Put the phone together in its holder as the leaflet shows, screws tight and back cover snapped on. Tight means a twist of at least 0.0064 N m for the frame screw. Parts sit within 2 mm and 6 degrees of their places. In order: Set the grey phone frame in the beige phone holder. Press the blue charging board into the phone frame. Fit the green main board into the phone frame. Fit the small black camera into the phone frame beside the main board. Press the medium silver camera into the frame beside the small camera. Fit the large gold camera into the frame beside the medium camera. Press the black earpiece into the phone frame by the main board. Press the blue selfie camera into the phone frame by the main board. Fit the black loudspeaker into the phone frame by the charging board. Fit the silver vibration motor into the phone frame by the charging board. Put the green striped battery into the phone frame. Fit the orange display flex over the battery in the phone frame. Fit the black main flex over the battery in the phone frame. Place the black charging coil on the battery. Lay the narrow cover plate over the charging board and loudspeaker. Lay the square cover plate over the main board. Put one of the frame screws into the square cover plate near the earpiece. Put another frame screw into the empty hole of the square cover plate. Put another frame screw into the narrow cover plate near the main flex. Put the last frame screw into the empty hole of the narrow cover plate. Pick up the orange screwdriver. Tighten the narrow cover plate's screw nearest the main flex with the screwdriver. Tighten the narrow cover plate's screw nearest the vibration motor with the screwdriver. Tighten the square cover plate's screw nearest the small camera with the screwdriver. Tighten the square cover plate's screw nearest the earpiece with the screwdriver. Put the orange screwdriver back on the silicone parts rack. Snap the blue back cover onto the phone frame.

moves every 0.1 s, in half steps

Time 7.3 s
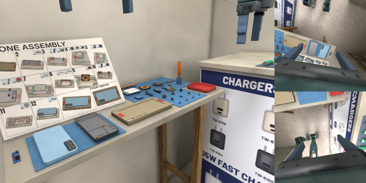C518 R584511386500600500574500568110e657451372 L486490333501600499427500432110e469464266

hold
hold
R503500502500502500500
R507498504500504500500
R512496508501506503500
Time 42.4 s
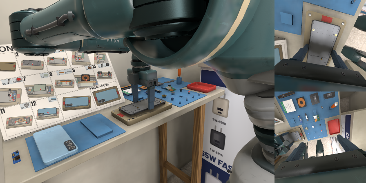C518 R550510440500600501580500560110e621477451 L503562399501600501561500421077e445497352

L500506500
hold
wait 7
L498500499
L497500500
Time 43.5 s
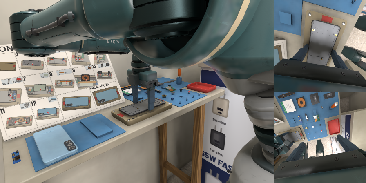C518 R550510440500600501580500560110e621477451 L503563399501600501561500421077e445498352

L497500500
L497500500
L498500499
L498500499
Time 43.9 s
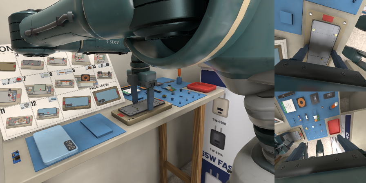C518 R550510440500600501580500560110e621477451 L503563399501600501561500421077e445498351

hold
hold
L500500500
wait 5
L502500501
hold
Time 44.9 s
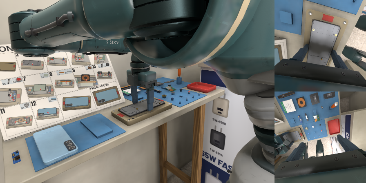C518 R550510440500600501580500560110e621477451 L503563399501600501561500421077e445498351

hold
L499500502
L500502500
L500504500
hold
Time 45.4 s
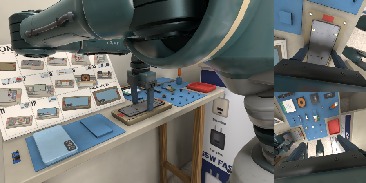C518 R550510440500600501580500560110e621477451 L503563399501600501561500421077e445498351

L500502500
hold
L500502500
hold
L498504499
hold
L500500500
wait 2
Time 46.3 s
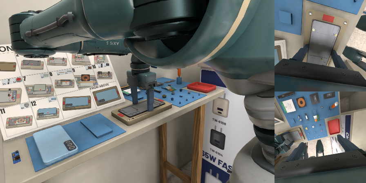C518 R550510440500600501580500560110e621477451 L502564399501600501561500421077e445498351

hold
hold
hold
L498500499
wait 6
L500502500
hold
hold
L501502498503500500500
hold
hold
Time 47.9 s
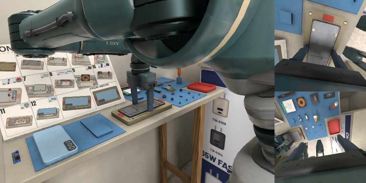C518 R550510440500600501580500560110e621477451 L502564399501600502561501421076e445498351

hold
hold
hold
hold
hold
hold
hold
L500504500
hold
L500506500
hold
hold
hold
L503508500
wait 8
L503506500
L503504500
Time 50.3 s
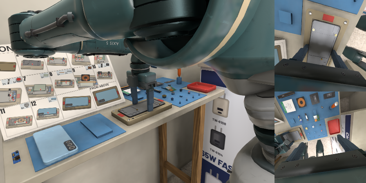C518 R550510440500600501580500560110e621477451 L502564399501600501561500421077e445498351

L503502500
L501500498
hold
hold
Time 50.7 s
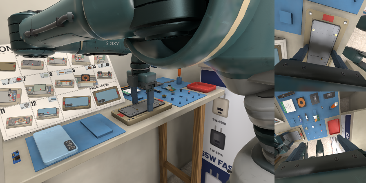C518 R550510440500600501580500560110e621477451 L502564399501600502561501421077e445498351

L501500498498500499515
hold
L502500501500500500500
hold
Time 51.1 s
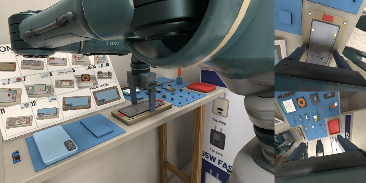C518 R550510440500600501580500560110e621477451 L503564399501600502561501421092e445498351

L500500500
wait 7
L500494500500500500518
L500486500
L500482500498500499500
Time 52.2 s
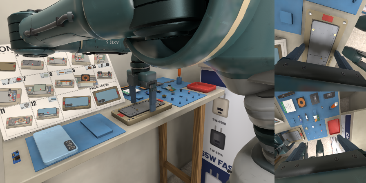C518 R550510440500600501580500560110e621477451 L503562399501600502561501421103e445498351

L500482497
L501482496
L502482494
L503482492
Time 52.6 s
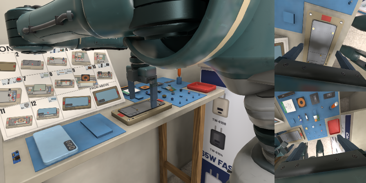C518 R550510440500600501580500560110e621477451 L503559398501600501561500421110e444496351

L503482492
L502482494
L501482496
L501488496
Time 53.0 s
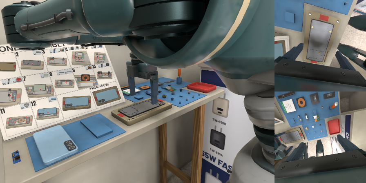C518 R550510440500600501580500560110e621477451 L503555397501600501561500421110e444494350

hold
hold
hold
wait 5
L486504489
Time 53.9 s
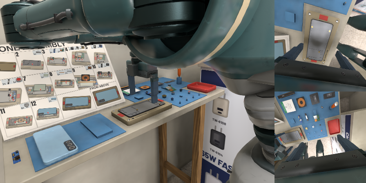C518 R550510440500600501580500560110e621477451 L503554396501600501561500421110e444493350

L471508478
L463508472
L464508471
L464508471
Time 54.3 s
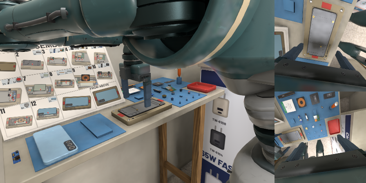C518 R550510440500600501580500560110e621477451 L497556391502600501561500421110e439494342

L464508471
L466508469
L466508469
L464508471
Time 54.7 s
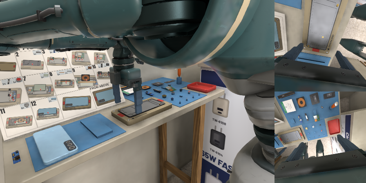C518 R550510440500600501580500560110e621477451 L490557385502600501561500421110e435494332

L464508471
L464508471
L468508473
L480506483
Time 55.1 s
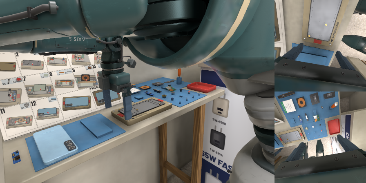C518 R550510440500600501580500560110e621477451 L482559379502600501561500421110e433495322

L492502494
hold
hold
L500500500
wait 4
L501504506502500501460
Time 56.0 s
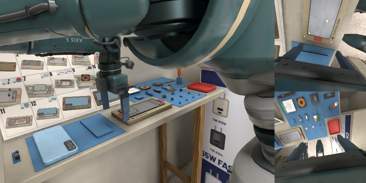C518 R550510440500600501580500560110e621477451 L481559378502600501561500421110e433495320

L503506512500500503460
L506506515499500502460e504496521
Re500500500 L506506515500500500460
L504508515500500500460e502500514
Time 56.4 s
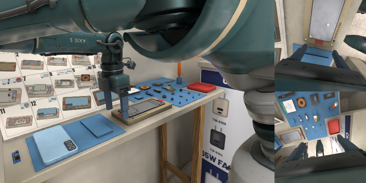C518 R550510440500600501580500560110e621476451 L482561381500600501562501421081e433495324

L503508512500500500460
L504502515500500500468
L505508514
L504506511
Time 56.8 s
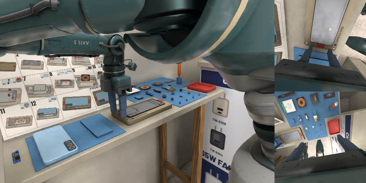C518 R550510440500600501580500560110e621476451 L482562383501600501562500421049e434495327

L502506504
L502506501
L502506501
L503506502
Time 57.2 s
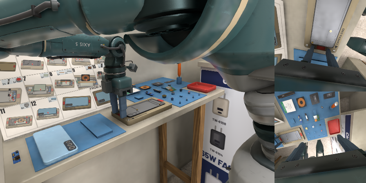C518 R550510440500600501580500560110e621476451 L483563384501600501562500421040e435496328

L503506502
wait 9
L502502501
hold
hold
hold
L503502502
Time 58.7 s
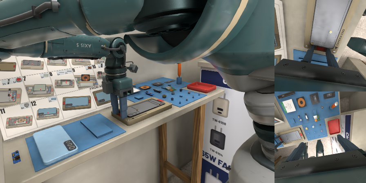C518 R550510440500600501580500560110e621476451 L483564385500600501561500421040e435497329

hold
L500500500
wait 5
L499502502
hold
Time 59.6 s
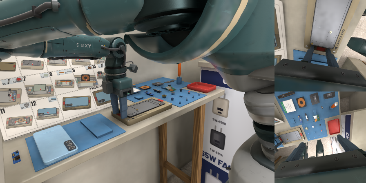C518 R550510440500600501580500560110e621476451 L483564385501600501562500421040e435497329

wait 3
L500500500
L500498500
L498498499
L497498498
L497498498
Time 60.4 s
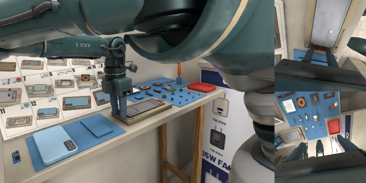C518 R550510440500600501580500560110e621476451 L483564384501600501562500421040e435496328

L497500498
hold
L500504497
hold
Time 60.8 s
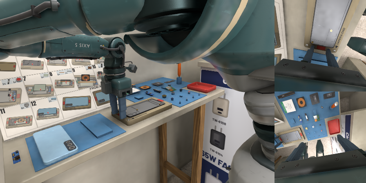C518 R550510440500600501580500560110e621476451 L482564384501600501561500421040e434496328

L500504500
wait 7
L500500500
L499498502
hold
hold
hold
hold
hold
hold
L502500501
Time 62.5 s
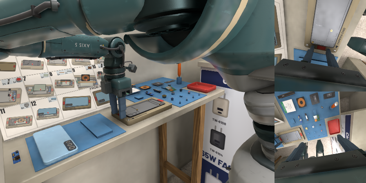C518 R550510440500600501580500560110e621476451 L482564384501600501562500421040e434496328

L503500502
L503500502
hold
L502500501
hold
